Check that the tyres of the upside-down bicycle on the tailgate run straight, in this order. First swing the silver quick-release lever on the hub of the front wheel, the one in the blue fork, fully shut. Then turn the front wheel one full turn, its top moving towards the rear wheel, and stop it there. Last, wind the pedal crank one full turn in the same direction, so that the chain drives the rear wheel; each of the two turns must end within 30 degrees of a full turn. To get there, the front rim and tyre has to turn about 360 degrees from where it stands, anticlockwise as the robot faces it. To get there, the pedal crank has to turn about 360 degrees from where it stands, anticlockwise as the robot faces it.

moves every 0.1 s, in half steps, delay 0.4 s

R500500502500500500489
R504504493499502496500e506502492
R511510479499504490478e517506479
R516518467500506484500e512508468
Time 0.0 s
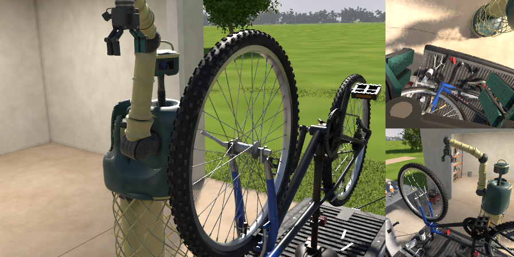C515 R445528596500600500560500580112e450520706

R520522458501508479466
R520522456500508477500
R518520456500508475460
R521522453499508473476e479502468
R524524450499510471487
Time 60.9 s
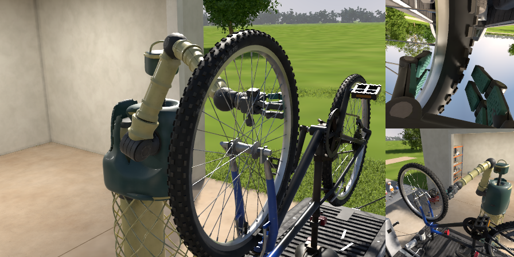C515 R574572579580500440559479578070e481529716

hold
R500498502500500500506
R499498502e491496496
R493498506
R483500515
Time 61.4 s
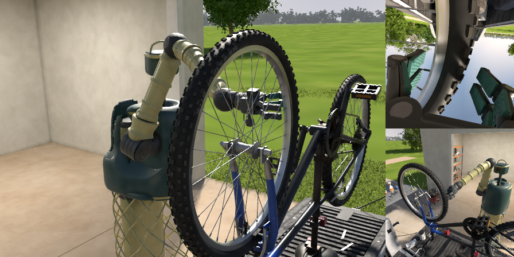C515 R574572579580500440558479578086e480529715

R473502523
R463500532
R456502536500500500494
R451512535503500503500e459484527
R453524533508500508492
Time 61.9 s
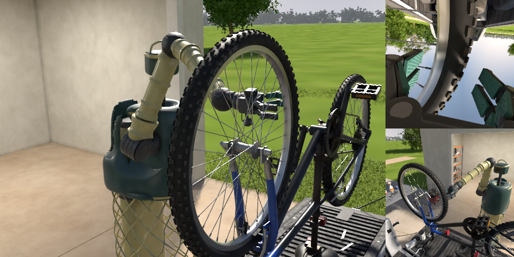C515 R572572581580500440558479578092e479528716

R457536527512498514500e459486519
R465546525513498517495e489496528
R476546521513500519500e507502529
R485540514513500517500e512504522
R491522506507500511500
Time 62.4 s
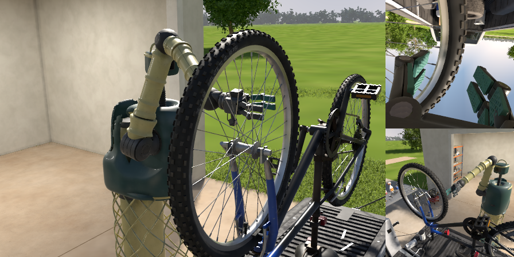C515 R560576590580505440559478577078e470524724

hold
hold
R500500502
hold
R500504502
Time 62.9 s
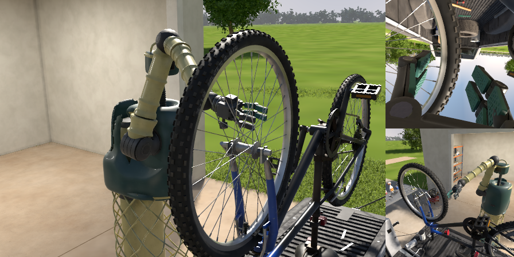C515 R554585594579521442562479576072e470524730

R498516500505500503500
R499534502508500508500
R499552504511500512500e486494479
R498570509514500515500e481494468
R493586512515498519500e477492460
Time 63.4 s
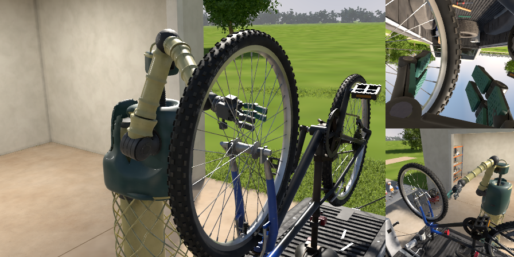C515 R554586594579521442562479576072e470524730

R490598517518498522500e474492453
R487606522519498524500e468492446
R485610529518498529500e462494442
R482612536518496530500e456494435
R481608540516494529500e453496429
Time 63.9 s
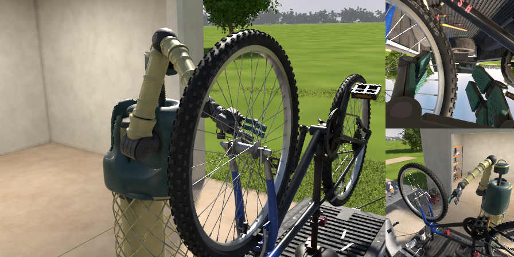C515 R553604596575538446564479574072e467523724

R480602542512492530500e450498424
R478594543507492529500e447502421
R480582544503492526500e447504421
R484572543500490523500e449508422
R488560540497488519500e452512426
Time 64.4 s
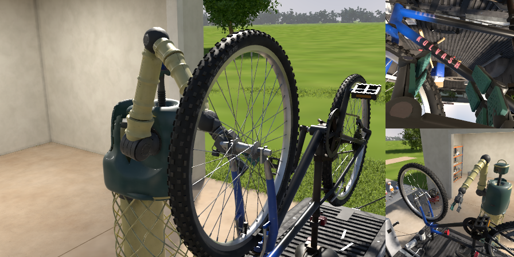C515 R549633604563563456567485573072e459522709

R493548537491488515500e458514434
R498534533488488511500
R506520531487486505500e465516445
R510510531486486502500
R512500524485488498500e459520444
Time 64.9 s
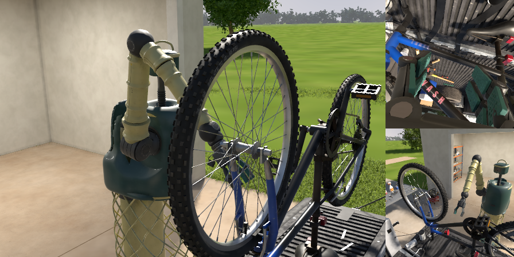C515 R544652615552576460562499579072e444524688

R513492519486490495500
R518486520488492493500e466518457
R518482520487492491500e469518460
R515484517489492490500
R511486512492494492500
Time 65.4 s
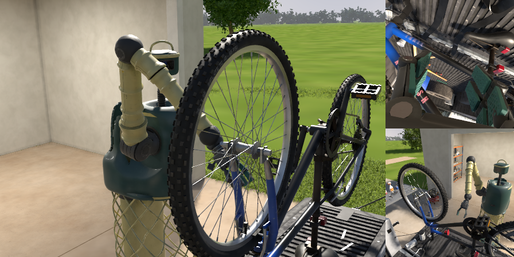C515 R546656622555571456552512584072e435528672

R508490506494496493500
R506494507
hold
R500498502
hold
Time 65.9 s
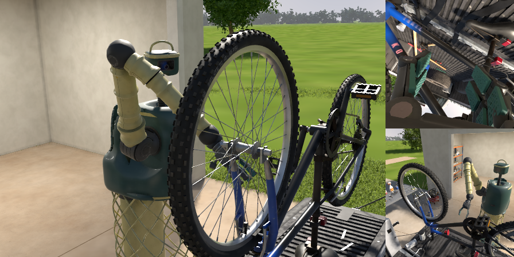C515 R550652626562563453548516586072e428532663

hold
hold
hold
R500500500
R498502499
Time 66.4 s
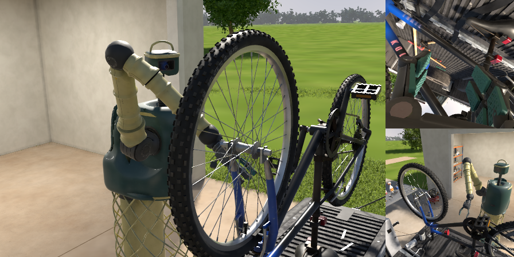C515 R550651627563562453548516586072e426533661

R495502497
hold
R500500500
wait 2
R502500510497500497500
R505498519494500493500
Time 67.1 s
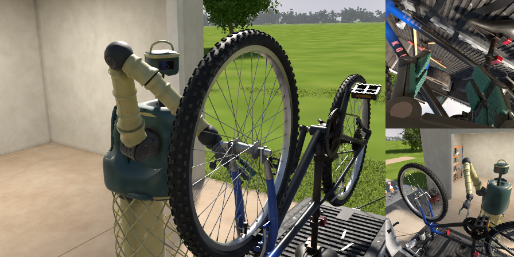C515 R550651626563562453548516586072e426534661

R509496535491500488500
R516494547487502483500
R522496554484502479500
R528494555482500478503
R533492556482500478500
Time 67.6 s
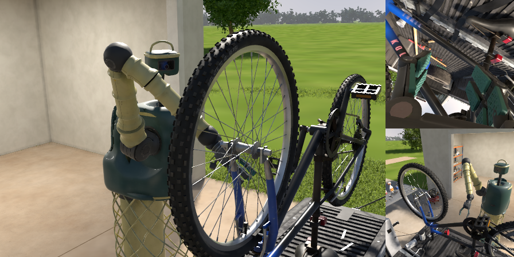C515 R550651628565559452548517586072e425535658

R535492555484500477500
R539492554484500477496e583518487
R538492552482500478495
R541494545482500478500
R541496541484500479500
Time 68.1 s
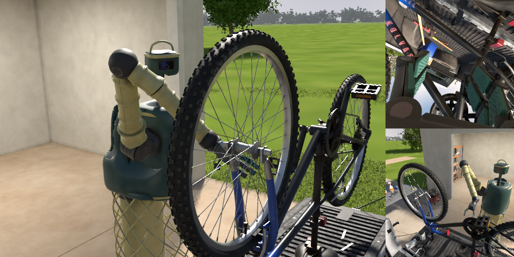C515 R556650642573540444553520583075e433541650

R533498533488500485500
R522498521491500490500
R511498510
R502500501499500496500
hold
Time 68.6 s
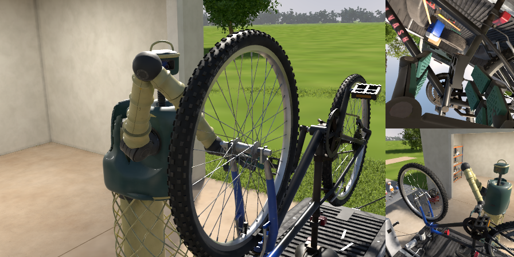C515 R566648654578516440557521579070e457544651

hold
R500500502
hold
R502500500498500500500
R505502497497500503500
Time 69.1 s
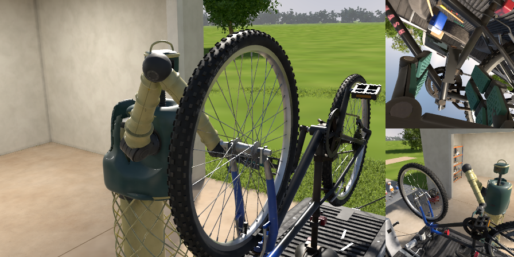C515 R569648657579510439558520579070e464545652

R513504493495500503500
R520506489490500502500e519508501
R525506485488498503494
R529502482489498505500
R526498481491500504487
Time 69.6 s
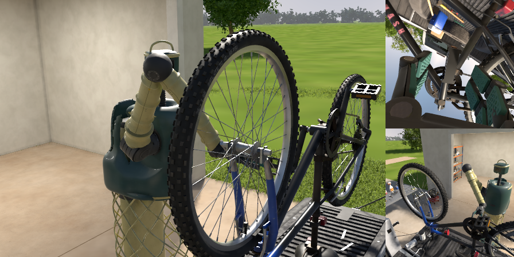C515 R569648657579510439558522578070e465545653

R525498483496500501500
R525500483500500500496
R526500481500500500500
R521502484
R515500492
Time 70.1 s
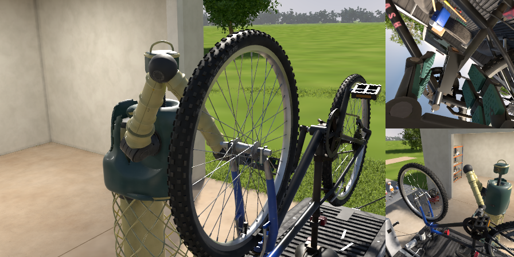C515 R576649652579507439557531576055e470546654

R508498498
hold
R500500500500500500503
R500500500500500500481
hold
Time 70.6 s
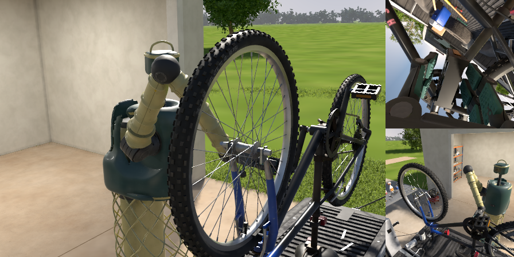C515 R582649648579507439557531576051e472548654

hold
hold
R500500500500500500484
hold
hold
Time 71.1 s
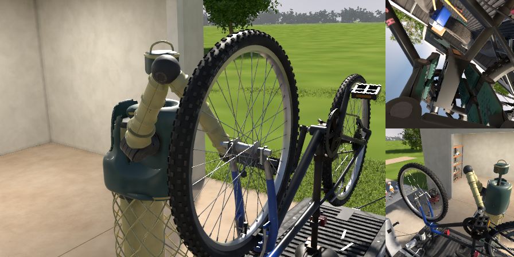C515 R582649648579507439557531576032e472548654

hold
hold
hold
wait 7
R500500498
R497498497
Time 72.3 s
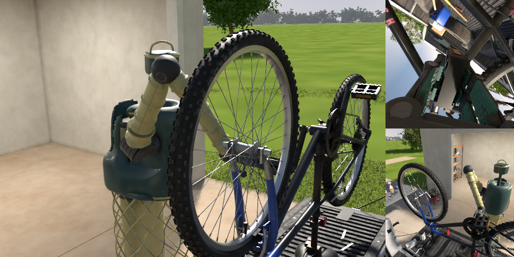C515 R582649648579507439557531576026e472548654

R494498493
R494496491
R491496488
R490494486
R490492484
R489492482e480500487
R489492482
R489490482
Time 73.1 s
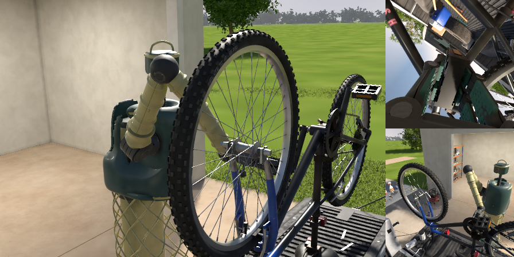C515 R581648647579507439557531576026e470547653

R490492484
R493492487
R493494489
R496496491
R496498493
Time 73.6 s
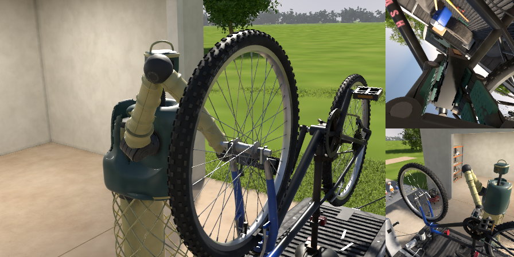C515 R578646643579507439556531576026e465547651

R499498494
hold
hold
hold
hold
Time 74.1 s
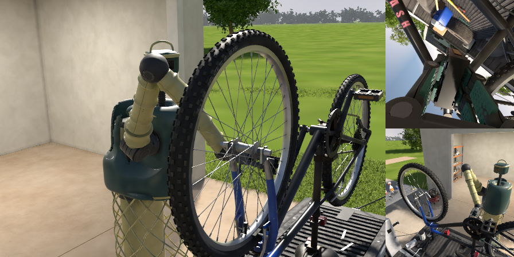C515 R576644640579507439556531577026e461546650

hold
hold
hold
hold
hold
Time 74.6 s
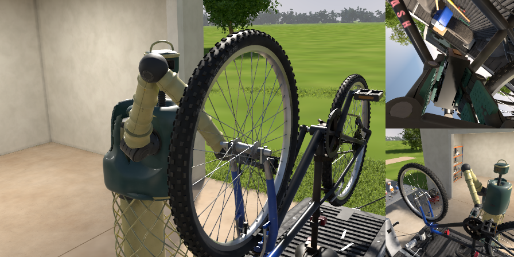C515 R576644640579507439556531577026e461546650

hold
hold
hold
hold
hold
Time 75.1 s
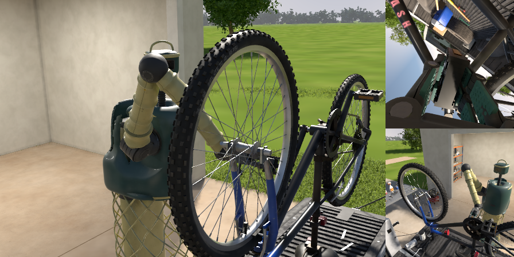C515 R576644640579507439556531577026e461546650

hold
hold
hold
hold
hold
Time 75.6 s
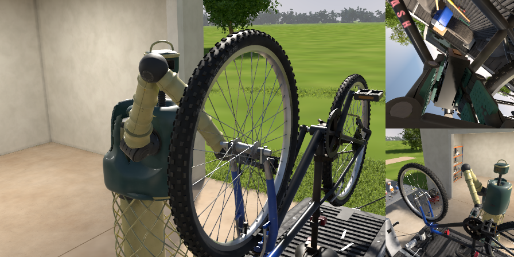C515 R576644640579507439556531576026e461546650

hold
hold
hold
hold
hold
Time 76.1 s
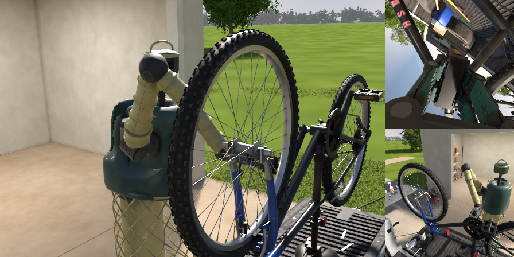C515 R576644640579507439556531576026e461546650

hold
hold
hold
hold
hold
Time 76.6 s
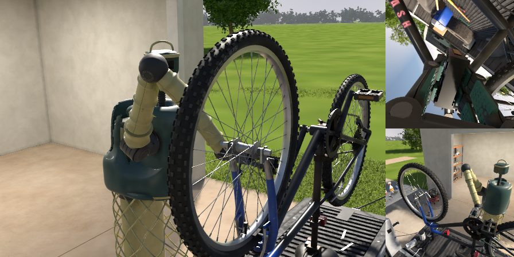C515 R576644640579507439556531576026e461546650

hold
hold
hold
hold
R501498498
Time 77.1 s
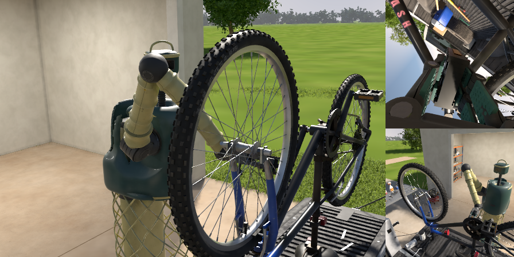C515 R576644640579507439557531576026e461546650

R499496496
R496492493
R493488489
R490482484
R487476481
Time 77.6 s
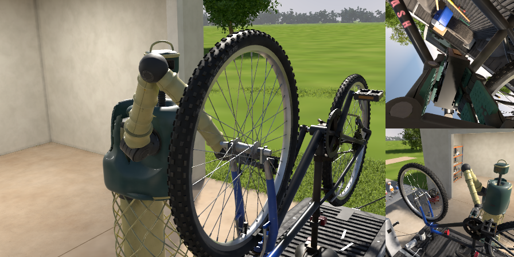C515 R576644640579507439557531576026e461546650

R483472475
R481466474
R483462473
R483460475e451492500
R484460479
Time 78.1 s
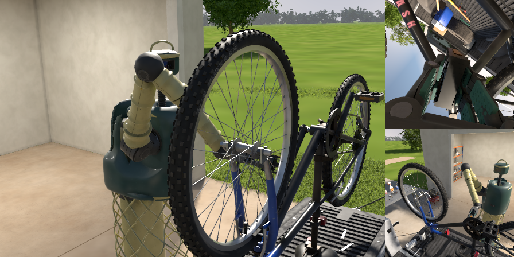C515 R574642637579507439556531577026e455544650

R485460483
R488460485
R490458486
R493456487
R493456489
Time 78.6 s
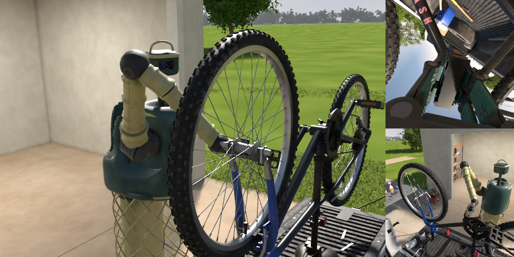C515 R569632631579508439556531577026e441542650

R496456491
R497454495e469492514
R499454496
R500454498
R502452501
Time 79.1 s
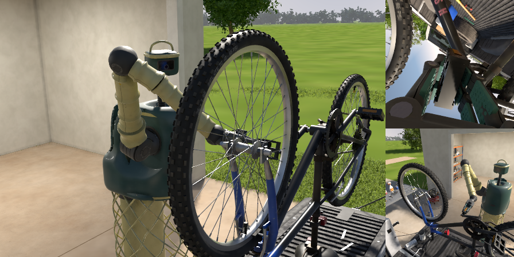C515 R566621626579508439556531577026e430538654

R505454503
R507454504
R508454508e481498505
R509454510e471514476
R509456510e470524462
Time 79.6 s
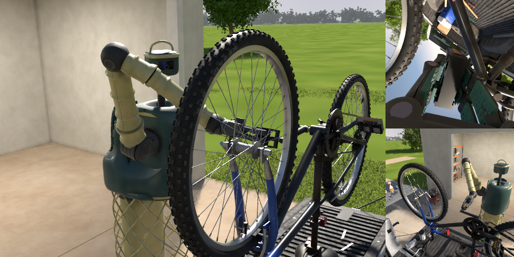C515 R565609625579508439556531577026e422534660

R512456514e476524463
R512454515e481520468
R515456517e490516476
R517458518e496512483
R518460520e501508487
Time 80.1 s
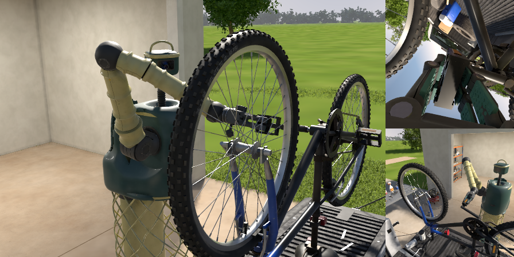C515 R566597626578509438557531576026e416534661

R521462524e504504491
R521464526e507502494
R521466528e509502496
R522468529e511508487
R523468533e512514474
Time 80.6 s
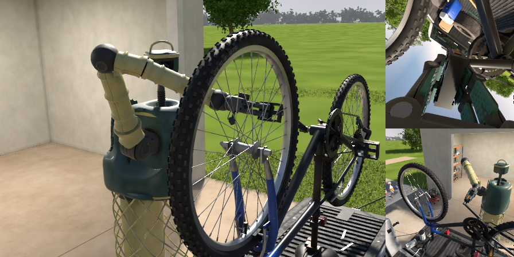C515 R569586630578509438557531576026e413536659

R525470533e516518467
R525472535e520520466
R528476536e524520465
R530480536e528520464
R530482536e532522465
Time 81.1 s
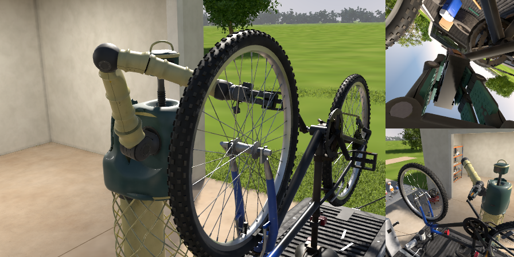C515 R574576637578509438557531576026e415536659

R529486534e534524464
R532490535e537522466
R532492535e541522467
R532494535e543524468
R532496535e544522472
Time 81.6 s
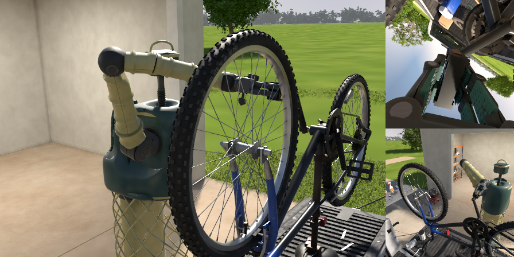C515 R580570646578508438557531576026e422539652

R532498537
R532500537e541498506
R535504539
R535508539
R533512539
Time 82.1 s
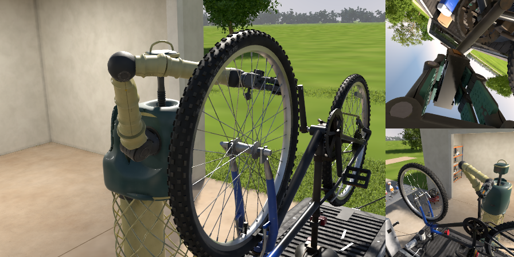C515 R587567655578508438557531576026e432543646

R532514537
R529516534
R526518528e535502508
R522518523
R518518520
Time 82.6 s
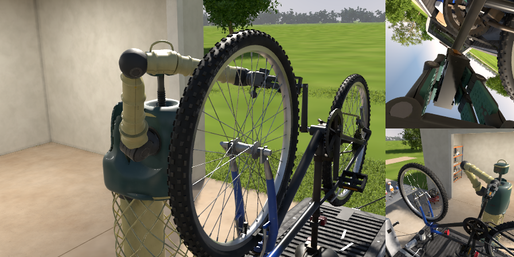C515 R595567665578508438557531576026e443541651

R515516517
R512514514
R506510509
R503506503
hold
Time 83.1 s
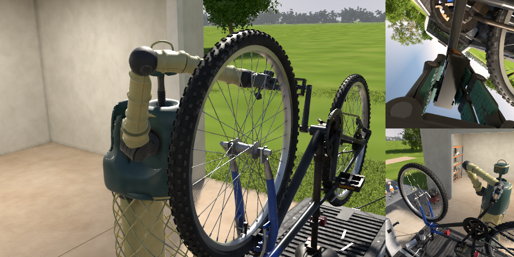C515 R601570673578507438557531576026e451539656

hold
hold
hold
hold
hold
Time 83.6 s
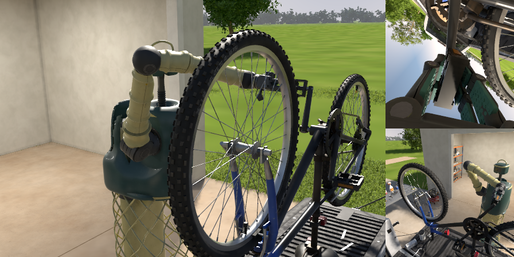C515 R602572676578507438557531576026e454539657

hold
hold
hold
hold
hold
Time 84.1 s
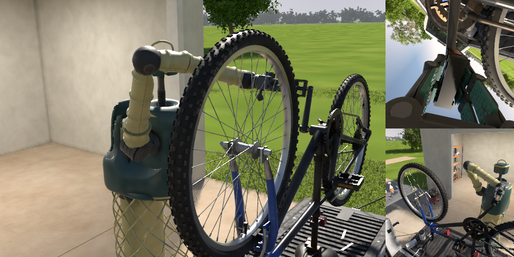C515 R602572676578507438557531576026e454539657

hold
hold
hold
hold
hold
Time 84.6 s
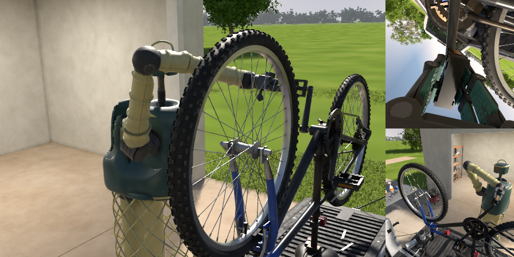C515 R602572676579507439557531576026e454539657

hold
hold
hold
hold
hold
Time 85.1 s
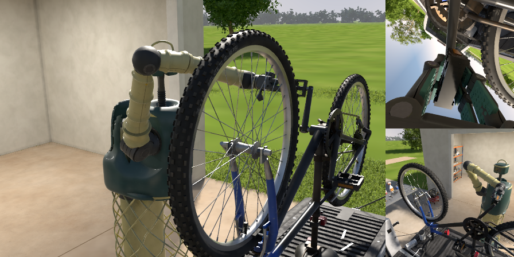C515 R602572676579507439557531576026e454539657

hold
hold
hold
hold
hold
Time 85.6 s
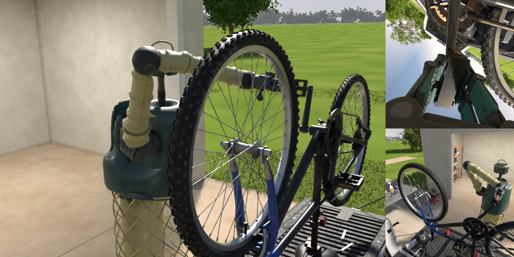C515 R602572676579507439557531576026e453539657

hold
hold
hold
hold
hold
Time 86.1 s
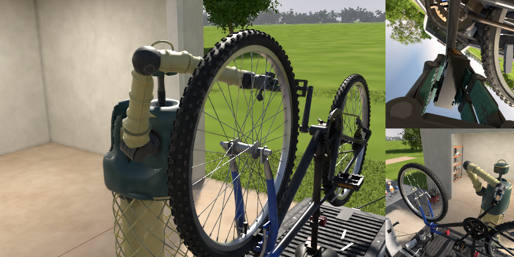C515 R602572676579507439557531576026e453539657

hold
R500504502
R503506503
R506508507
R508512508
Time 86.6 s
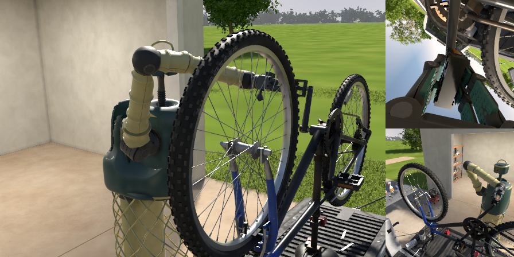C515 R602572676579507439557531576026e453539657

R511516512
R514518515
R518524520
R521528524
R523534525e537506509
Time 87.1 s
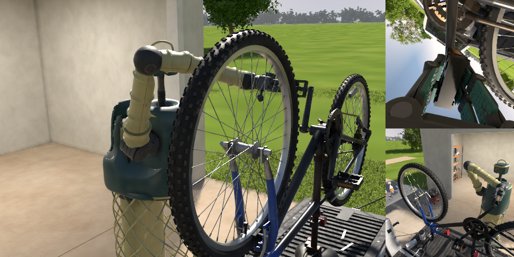C515 R604573677579507439557531576026e455539658

R523540527
R523542525
R521542524
R518540520
R515538517
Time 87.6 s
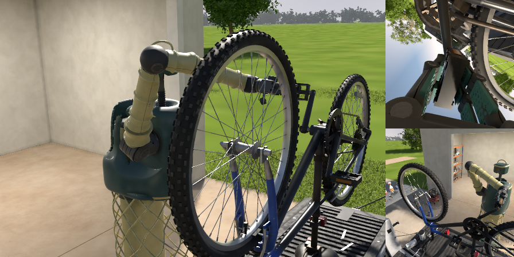C515 R607578682579506439557531576026e462539661

R514540515
R512542514e531512500
R511544512
R511546510
R508546506
